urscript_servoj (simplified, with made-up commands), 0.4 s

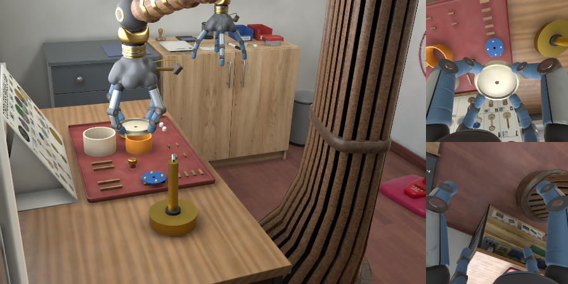R joints 105 105 -124 142 72 -57 -53, 297 -499 159, 0 0 -100, 0 100 0, 195, tips 0 -110 179, 109 0 179, 0 109 179, -109 0 179. L joints 61 98 -110 114 88 -68 14, 603 329 192, 1 0 -100, -78 62 -1, 86, tips 0 53 178, 53 0 178, 0 -53 178, -53 0 178. Torso joints 423. Base. Camera 520 1506 681, -10 -90 -42, -100 9 4
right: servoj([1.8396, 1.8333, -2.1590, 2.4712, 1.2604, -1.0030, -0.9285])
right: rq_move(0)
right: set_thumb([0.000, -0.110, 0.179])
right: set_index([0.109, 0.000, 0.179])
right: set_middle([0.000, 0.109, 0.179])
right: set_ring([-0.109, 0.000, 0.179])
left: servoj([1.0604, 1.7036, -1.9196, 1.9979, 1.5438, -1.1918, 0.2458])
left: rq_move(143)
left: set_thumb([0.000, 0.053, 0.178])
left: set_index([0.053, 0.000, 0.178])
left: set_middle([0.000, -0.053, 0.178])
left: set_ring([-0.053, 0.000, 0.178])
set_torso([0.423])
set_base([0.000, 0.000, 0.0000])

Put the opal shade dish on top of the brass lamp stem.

right: servoj([1.8400, 1.8373, -2.1546, 2.4731, 1.2647, -1.0038, -0.9281])
left: servoj([1.2238, 1.7519, -1.9082, 2.0569, 1.5720, -1.1915, 0.0871])
left: rq_move(162)
left: set_thumb([0.000, 0.049, 0.178])
left: set_index([0.049, 0.000, 0.177])
left: set_middle([-0.001, -0.046, 0.177])
left: set_ring([-0.048, 0.000, 0.177])
set_torso([0.422])
set_base([0.000, 0.000, 0.0001])
